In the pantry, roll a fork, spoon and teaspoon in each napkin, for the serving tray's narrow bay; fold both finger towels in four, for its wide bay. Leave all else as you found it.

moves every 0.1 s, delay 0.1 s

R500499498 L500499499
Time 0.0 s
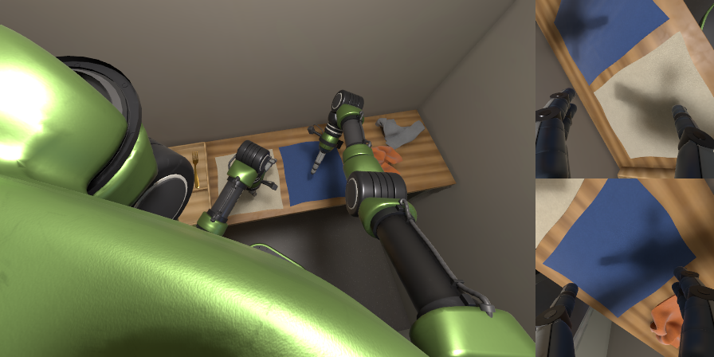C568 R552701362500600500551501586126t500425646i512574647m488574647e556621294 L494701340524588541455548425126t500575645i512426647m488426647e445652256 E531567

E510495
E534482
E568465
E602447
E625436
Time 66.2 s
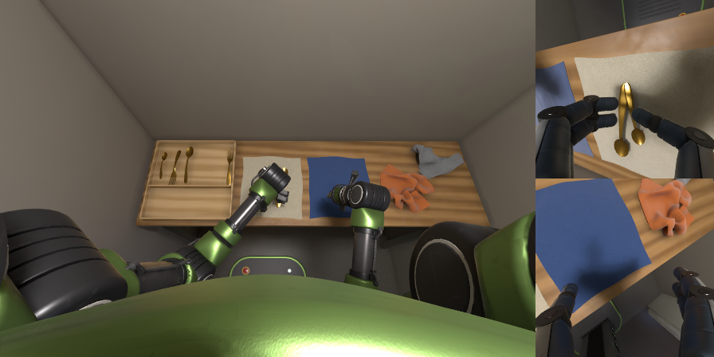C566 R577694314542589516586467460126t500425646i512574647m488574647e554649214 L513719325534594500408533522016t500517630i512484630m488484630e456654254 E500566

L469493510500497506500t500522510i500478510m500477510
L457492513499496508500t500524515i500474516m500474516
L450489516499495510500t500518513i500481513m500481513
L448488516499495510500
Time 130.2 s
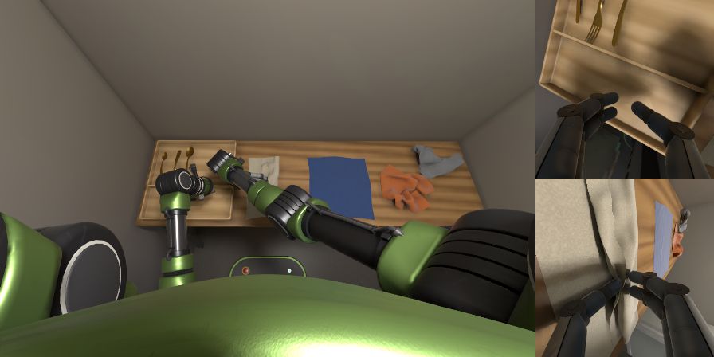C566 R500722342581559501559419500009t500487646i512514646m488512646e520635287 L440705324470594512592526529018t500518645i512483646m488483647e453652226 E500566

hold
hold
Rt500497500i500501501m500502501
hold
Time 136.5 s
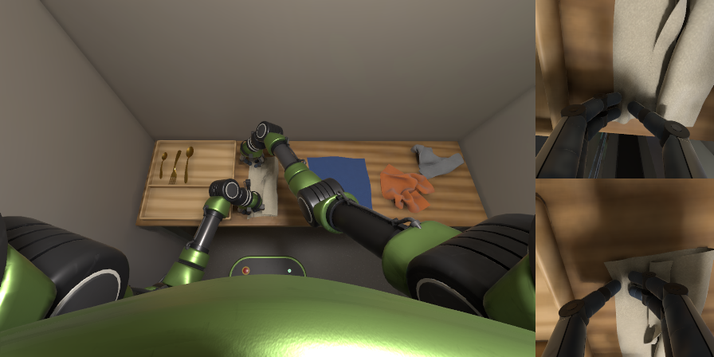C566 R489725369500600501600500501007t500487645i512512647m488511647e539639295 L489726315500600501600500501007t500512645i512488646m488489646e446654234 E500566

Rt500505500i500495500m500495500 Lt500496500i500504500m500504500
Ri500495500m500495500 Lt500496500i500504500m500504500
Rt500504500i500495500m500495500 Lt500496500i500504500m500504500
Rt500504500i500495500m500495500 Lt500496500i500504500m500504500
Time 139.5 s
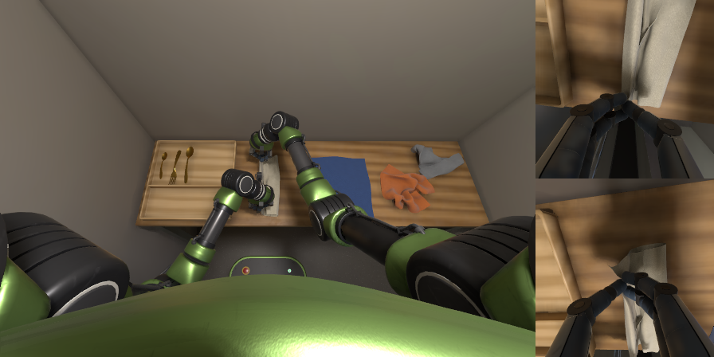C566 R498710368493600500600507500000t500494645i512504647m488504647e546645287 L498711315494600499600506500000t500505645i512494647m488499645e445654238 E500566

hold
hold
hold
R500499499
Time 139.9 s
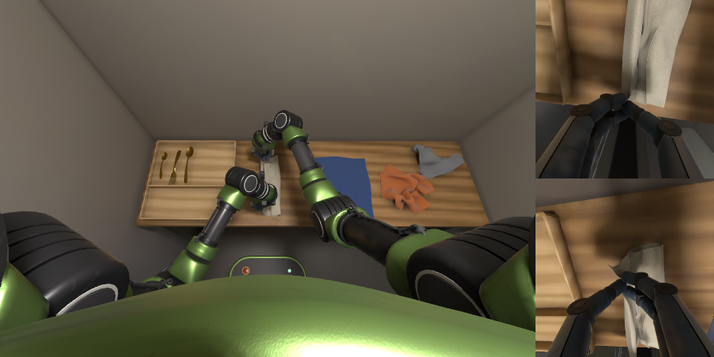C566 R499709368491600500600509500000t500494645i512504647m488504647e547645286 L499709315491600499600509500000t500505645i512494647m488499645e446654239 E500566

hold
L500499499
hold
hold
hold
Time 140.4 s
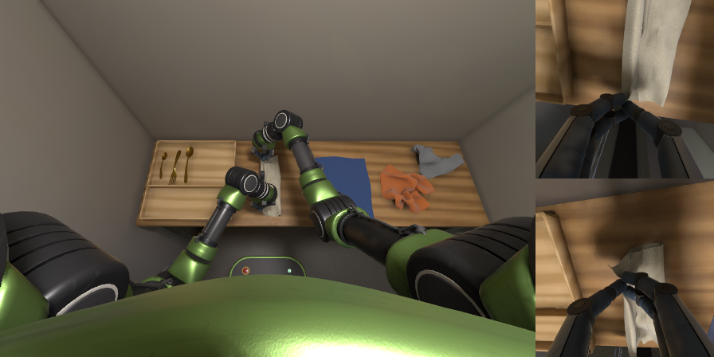C566 R500709368491600500600509500000t500494645i512504647m488504647e548645286 L499709315491600499600509500000t500505645i512494647m488499645e446654239 E500566

hold
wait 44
R501497499 L501498498
R503496499500500501500 L503496498
R505493499 L505493498500500501500
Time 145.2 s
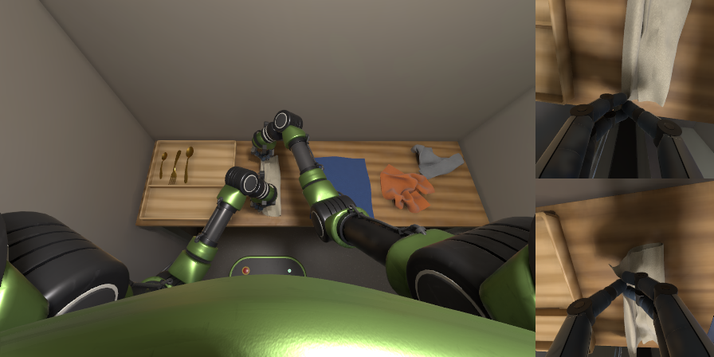C566 R500709368491600500600509500000t500494645i512504647m488504647e548645286 L499709315491600499600509500000t500505645i512494647m488499645e446654239 E500566

R507491499 L506491498
R508489499500500501500 L507490499
R509489498 L507489498500500501500
R509489499500500501500 L507488499500500502500
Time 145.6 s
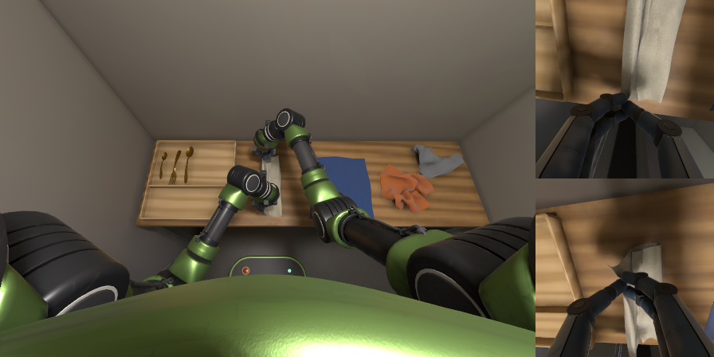C566 R501706368490600500600510500000t500494645i512504647m488504647e549646285 L501707315491600499600509500000t500505645i512494647m488499645e446654240 E500566

R509489499500500501500 L507488498
R508488500500500502500 L507488499500500502500
R507488500500500502500 L507489499
R507487499500500502500 L507488499500500502500
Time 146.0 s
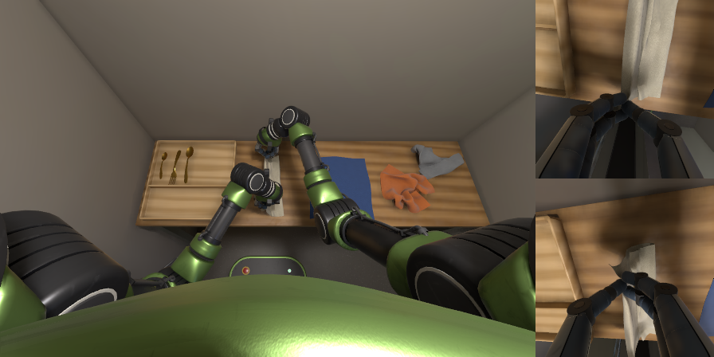C566 R504703368489599500599511500000t500494645i512504647m488504647e550646284 L503703315489599499599511500000t500505645i512494647m488499645e447654242 E500566

R507487499500500502500 L507489498500500502500
R506489499500500502500 L506490498
R505492499 L504492498
R503495499 L503494499500500501500
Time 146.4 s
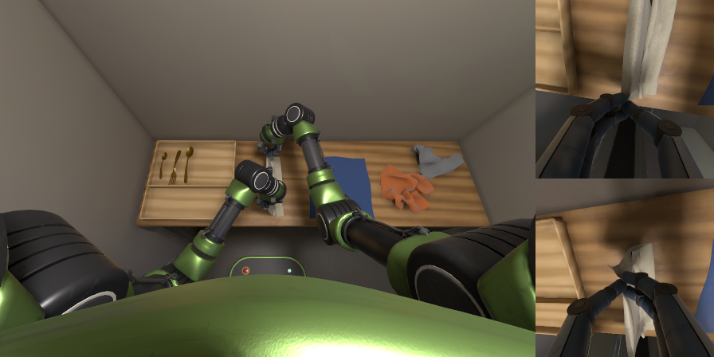C566 R506699368486599500599514500000t500494645i512504647m488504647e551646284 L505700315487599499599513500000t500505645i512494647m488499645e448655243 E500566

hold
hold
hold
hold
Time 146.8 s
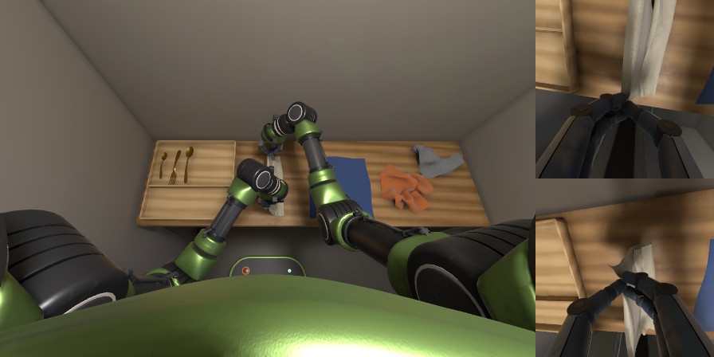C566 R507698368486599500599514500000t500494645i512504647m488504647e551647284 L506699315486599499599514500000t500505645i512494647m488499645e448655244 E500566

hold
hold
hold
hold
hold
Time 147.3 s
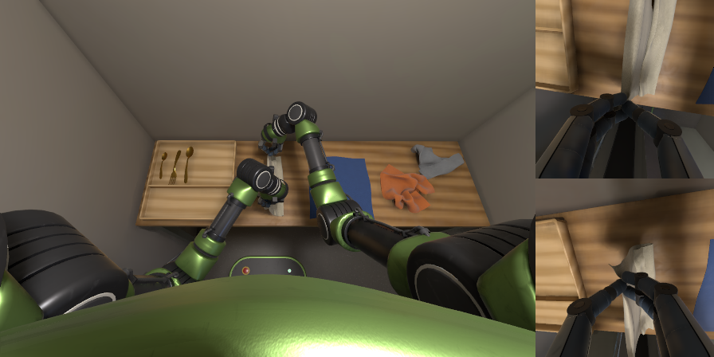C566 R507698368486599500599514500000t500494645i512504647m488504647e551647284 L506699315486599499599514500000t500505645i512494647m488499645e448655244 E500566

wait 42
R503498499500500501500 L503499500500500501500
R507497499500500503500 L507498500500500502500
R513497499500500504500 L513498501500500504500
R517499499500500506500 L517499501500500505500
R520501499500500507500 L521501500500500507500
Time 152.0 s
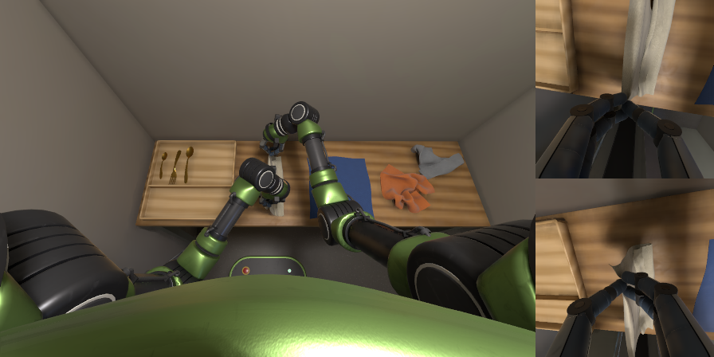C566 R508698368484599500599516500000t500494645i512504647m488504647e552647283 L507698315484599499599516500000t500505645i512494647m488499645e449655246 E500566

R522503499500500508500 L522503500500500507500
R522505499500500508500 L522505499500500508500
R521506499500500508500 L522506499500500507500
R521507499500500507500 L522506499501501507500
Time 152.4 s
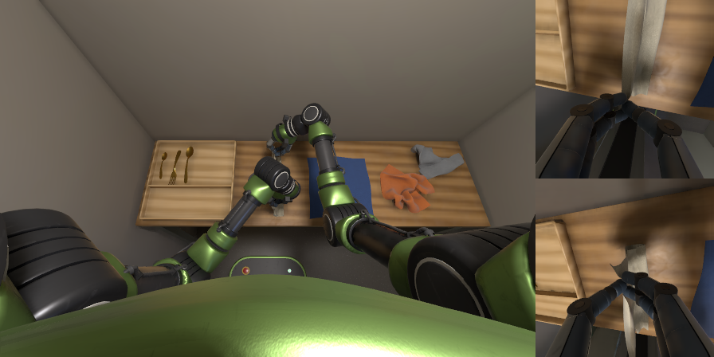C566 R514699368476597500597524500000t500494645i512504647m488504647e555647282 L513699315477597499597523500000t500505645i512494647m488499645e454654251 E500566

R520508498500500507500 L521506499501500507500
R520509498500500507500 L520508498500500508500
R519511498500500507500 L519511498500500508500
R518513499500500507500 L518514498500500507500
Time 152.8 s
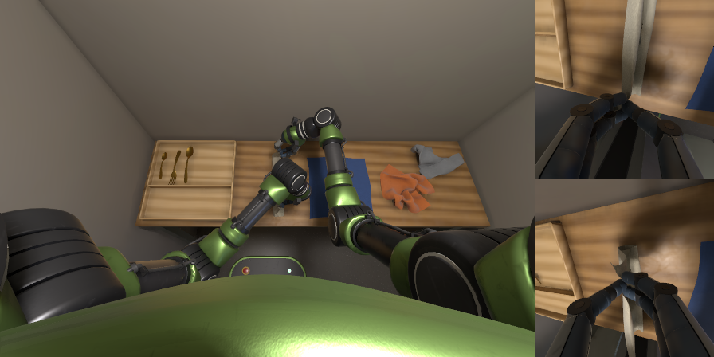C566 R521701368468595500595532500000t500494645i512504647m488504647e558648282 L520701315469595499595531500000t500505645i512494647m488499645e459654256 E500566

R516514500500500507500 L517515499500500507500
R515515500500500507500 L516515499500500506500
R513515499500500507500 L515515499500500507500
R513516498500500507500 L514516499500500506500
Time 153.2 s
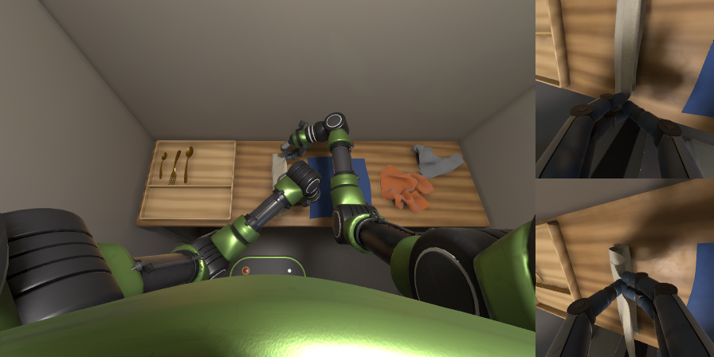C566 R526706368461592500592539500000t500494645i512504647m488504647e561647283 L525706315461592499592539500000t500505645i512494647m488499645e465652260 E500566

R512517498500500507500 L513518499500500506500
R511518498500500506500 L511519499500500506500
R508519498500500506500 L509520498501501506500
R506520499501500505500 L506521499501501506500
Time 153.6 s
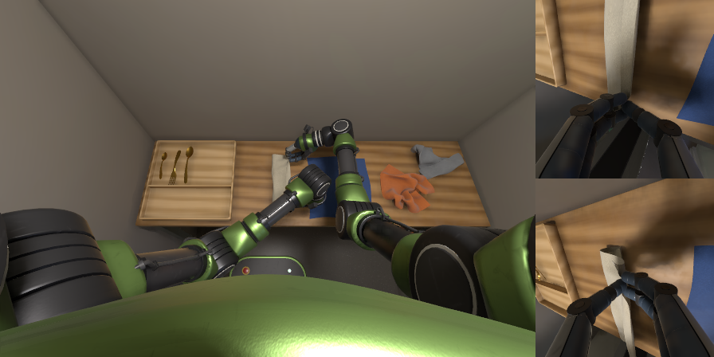C566 R530711368454589499589546500000t500494645i512504647m488504647e563646285 L529711315454589499589546500000t500505645i512494647m488499645e471651263 E500566

R503521499501500505500 L503522498500500505500
R501521500500500504500 L500522499500500504500
R499521500500500504500 L498521499500500503500
R496517500 L497517500
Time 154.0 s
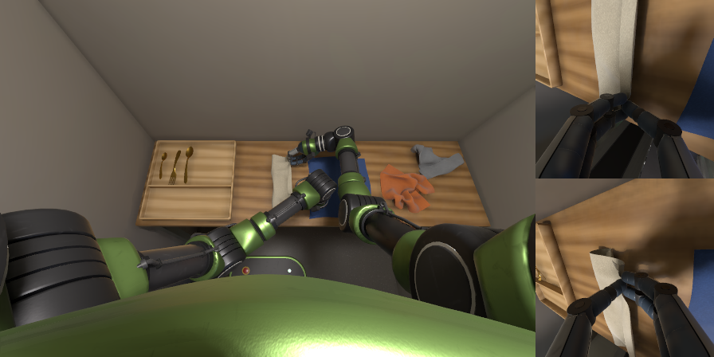C566 R531718367449586500586551500000t500494645i512504647m488504647e565644289 L531718315449586499586551499000t500505645i512494647m488499645e475649265 E500566

R495514499 L495513499
R495508499 L496508499
hold
hold
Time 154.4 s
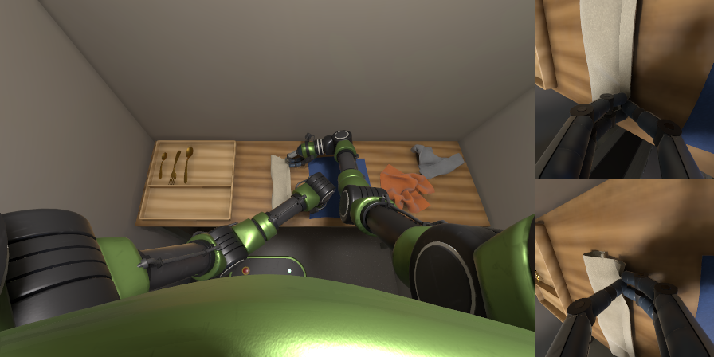C566 R530723368447585500585553500000t500494645i512504647m488504647e565642293 L530723315447585499585553499000t500505645i512494647m488499645e476649265 E500566

hold
hold
hold
hold
R498499499 L498499499
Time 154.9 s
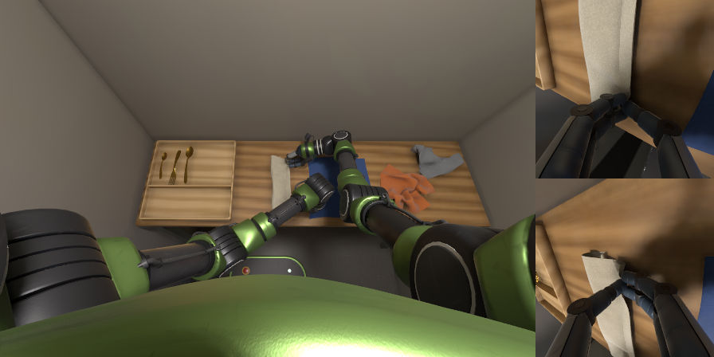C566 R530723368447585500585553500000t500494645i512504647m488504647e565642294 L530724315447585499585553499000t500505645i512494647m488499645e476649266 E500566

hold
hold
hold
hold
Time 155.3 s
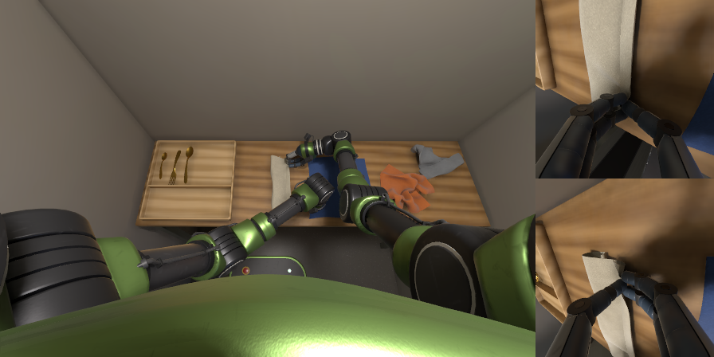C566 R530723368447585500585553500000t500494645i512504647m488504647e565642294 L530724315447585499585553499000t500505645i512494647m488499645e476649265 E500566

hold
hold
hold
hold
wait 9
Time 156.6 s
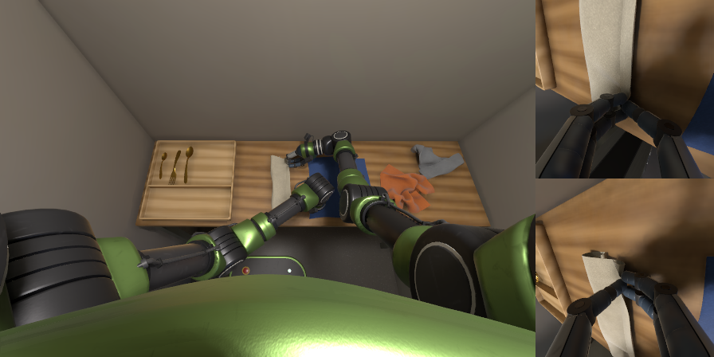C566 R530723368447585500585553500000t500494645i512504647m488504647e565642294 L530724315447585499585553499000t500505645i512494647m488499645e476649265 E500566

hold
hold
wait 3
R500497499500500498500t500516492 L500498498500500498500t500485492i500513494
R501496498500500496500t500509495i500493496m500493496 L501497498500500496500t500493495i500507496m500502498
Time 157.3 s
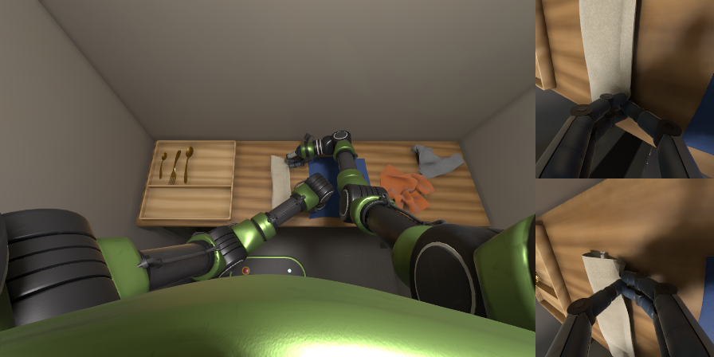C566 R530723368447585500585553500000t500494645i512504647m488504647e565642294 L530724315447585499585553499000t500505645i512494647m488499645e476649265 E500566

R503495498500500494500t500496499i500505499m500505499 L502496498500500494500t500505499i500496499m500491500
R505496498500500493500t500488500i500512499m500512499 L504496499500500493500t500513501i500489500m500485502
R506496498500500492500t500487501i500513500m500513500 L505496499500500493500t500514501i500488500
R506496499500500493500 L506496499500500493500m500490501
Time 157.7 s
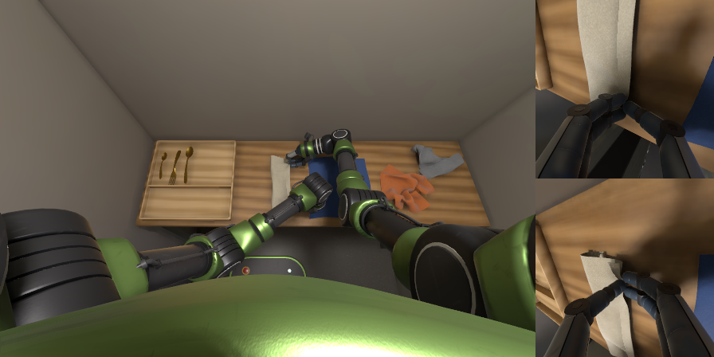C566 R531722368451587499587549500000t500491644i512508646m488508646e564643291 L530723315452588499588548499000t500509644i512491646m488493645e474650264 E500566

R506496499500500494500t500496500m500505500 L506497499500500494500t500504500i500496500
R505497499500500495500i500501500m500501500 L505497499500500495500
hold
R501498499 L501499499
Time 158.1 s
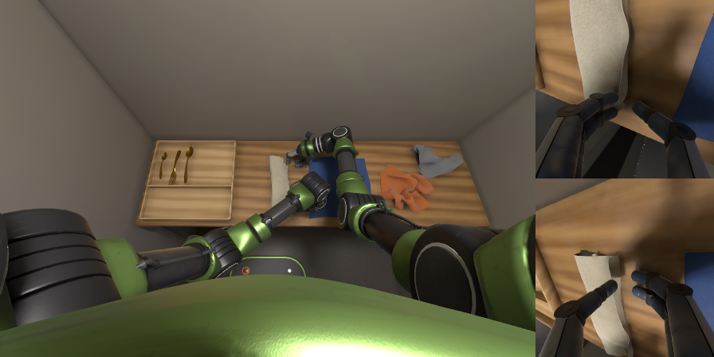C566 R533722368457590499590543500019t500482645i512517647m488517647e564644289 L533722315458591499591542499019t500519645i512483646m488483646e472650264 E500566

hold
hold
hold
R501493499500500496500 L500493500501500496500
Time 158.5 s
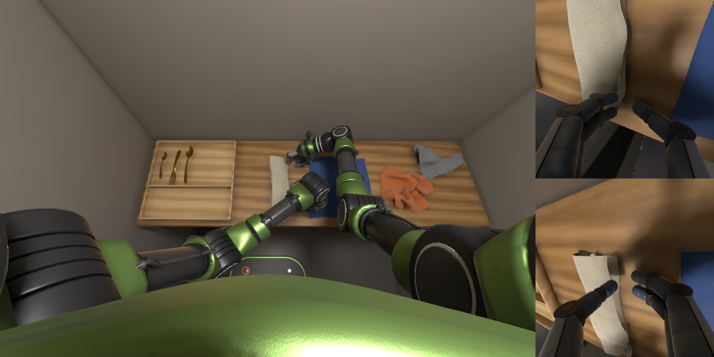C566 R534721368459591499591541500018t500482645i512517647m488517647e564645288 L533722315459591499591541499019t500519645i512483646m488483646e472650264 E500566

R504487498500500492500 L500485500501500493500
R510478496501501486500 L492478503500500488500
R517472493501502482500 L481476506500500485500
R527471486502504480500 L468478511500499484500
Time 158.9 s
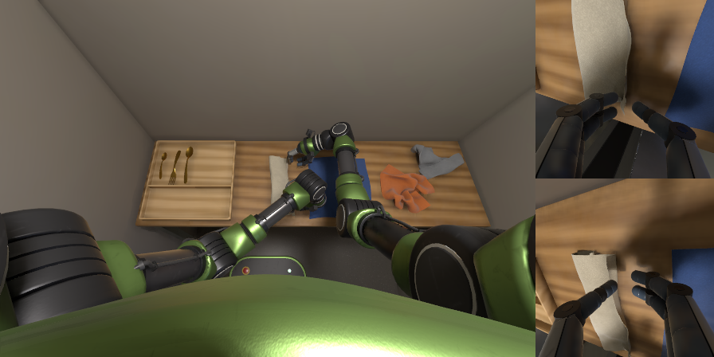C566 R536718367467594500594533500018t500482645i512517647m488517647e563646285 L533718315466594499594534499019t500519645i512483646m488483646e469651262 E500566

R537472480502507479500 L457481515500499485500
R544475474503509479500 L452484517500500485500
R548477472503509479500 L450486518500500486500
R549478471504509479500 L450487518500500486500
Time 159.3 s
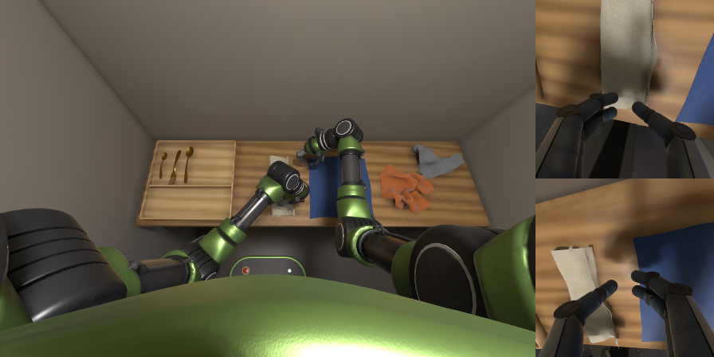C566 R548709362489599504599512494018t500481645i512517647m488517647e563650274 L521712320483599499599517500019t500519645i512483646m488483646e458654256 E500566

R549479470504509479500 L450488518501500487500
R547481468504510480500 L450491519501500489500
R545484465504510482500 L450495520501500492500
R543487462504510484500 L451498522
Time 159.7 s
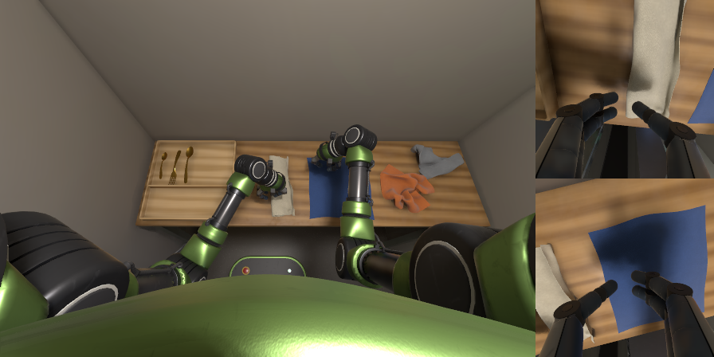C566 R564703353511599509598491484018t500481645i512517647m488517647e562653262 L506709327497600499600503500019t500519645i512483646m488483646e451655250 E500566

R543490459505510485500 L452501524
R541491458505510486500 L454502525
R540493459505509487500 L455503525
R534495464504508489500 L462502522
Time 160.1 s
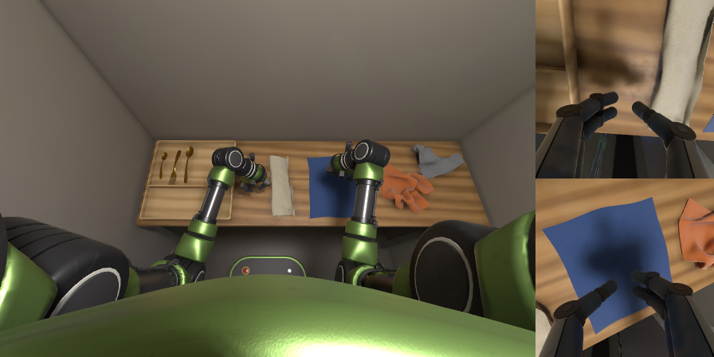C566 R577700341527595512593477472018t500481645i512517647m488517647e560655248 L491709334501600500600499500019t500519645i512483646m488483646e451655250 E500566

R527496470503506491500 L470501518
R517498481502504494500 L481500511
L490500505
hold
